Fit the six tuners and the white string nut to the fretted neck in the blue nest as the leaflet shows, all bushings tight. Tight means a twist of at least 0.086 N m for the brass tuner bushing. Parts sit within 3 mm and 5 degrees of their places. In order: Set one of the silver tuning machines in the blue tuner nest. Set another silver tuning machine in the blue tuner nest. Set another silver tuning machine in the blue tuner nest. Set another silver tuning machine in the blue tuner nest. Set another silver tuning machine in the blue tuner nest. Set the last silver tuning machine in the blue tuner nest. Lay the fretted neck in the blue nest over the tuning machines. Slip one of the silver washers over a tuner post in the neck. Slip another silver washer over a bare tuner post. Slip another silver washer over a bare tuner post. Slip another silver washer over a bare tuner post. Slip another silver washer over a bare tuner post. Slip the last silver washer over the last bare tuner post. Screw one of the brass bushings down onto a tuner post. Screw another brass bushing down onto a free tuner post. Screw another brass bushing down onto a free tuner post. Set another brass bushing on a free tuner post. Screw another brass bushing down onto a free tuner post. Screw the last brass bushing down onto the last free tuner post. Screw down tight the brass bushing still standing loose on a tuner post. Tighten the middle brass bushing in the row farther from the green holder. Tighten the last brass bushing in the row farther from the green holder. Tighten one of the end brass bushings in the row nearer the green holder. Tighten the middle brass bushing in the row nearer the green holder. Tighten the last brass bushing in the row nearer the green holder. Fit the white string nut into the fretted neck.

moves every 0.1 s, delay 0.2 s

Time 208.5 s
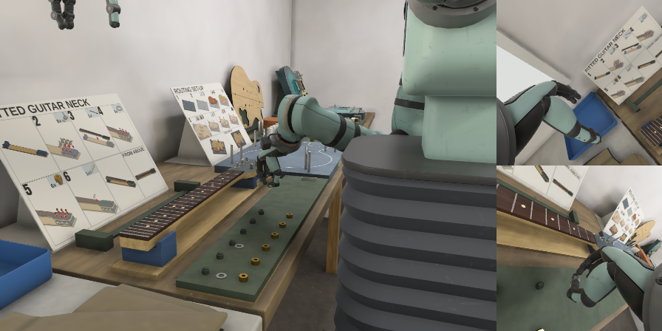C514 R511569485499600500451499587005t515525591i515549592m506537554e590548488 L443487408501600500594499467070t512502605i518420605m503419605e493457332

R500491533501496500500e502497527
R500492534501496500500e503495528
R500493533500496500500e504494529
R500493533500496500500
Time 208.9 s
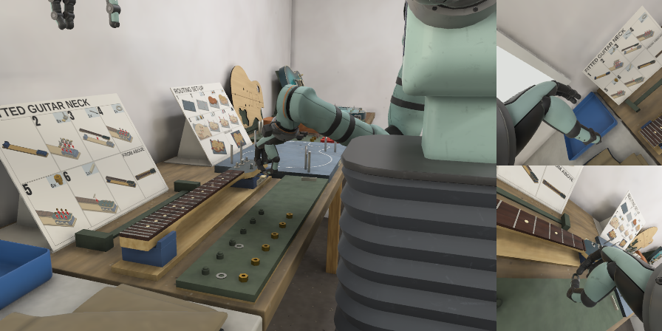C514 R510565499499600501446499584005t514525591i515549592m506537554e590546500 L443486408501600500594499467070t512502605i518420605m503419605e493457332

R500494532500496500500
R500495531500496501500
R500497530501496501500
R500498530501496500500e506488529
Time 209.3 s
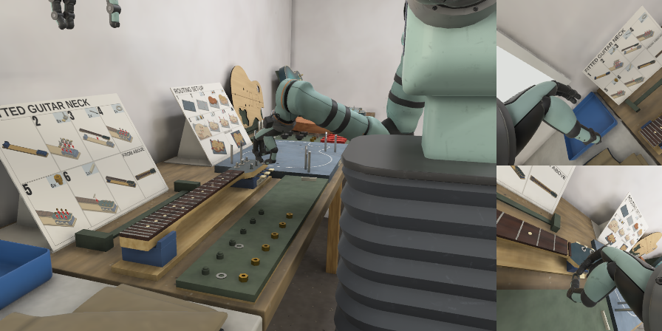C514 R509563513499600500440499580005t514525591i515549592m506537554e593543512 L443487408501600500594499467070t512502605i518420605m503419605e493457332

R500499529500496500500e506486528
R500500528500497500500e507486525
R501500528500497501500e507486523
R501500528500496501500
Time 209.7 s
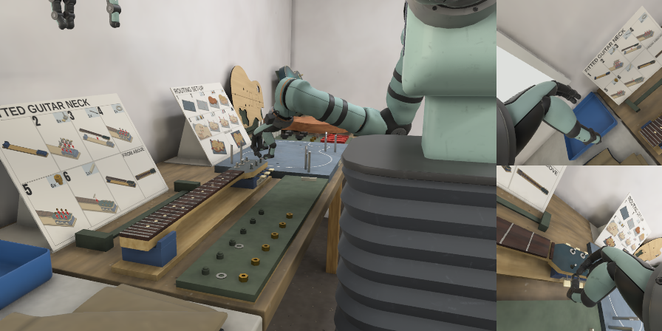C514 R509564528499600501435498576005t514525591i515549592m506537554e595537524 L443486408501600500594499467070t512502605i518420605m503419605e493457332

R500499528501496500500
R500499528500496500500t500503499i500497499
R500499527500497501500t500502500
R500500525500497501500t500502501i500498501m499500508
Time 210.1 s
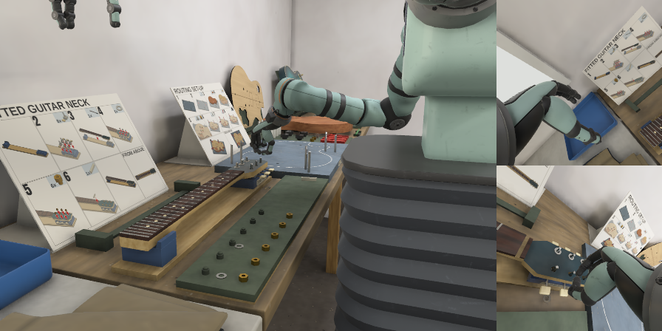C514 R508564539499600501431498573000t515530589i516544590m506537554e598531533 L443486408501600500594499467070t512502605i518420605m503419605e493457332

R500502521500497500500t500503501
R501503516500498500500t500504501
R501504511t500504501
R501504506501499500500t500504500i500499500m500500501
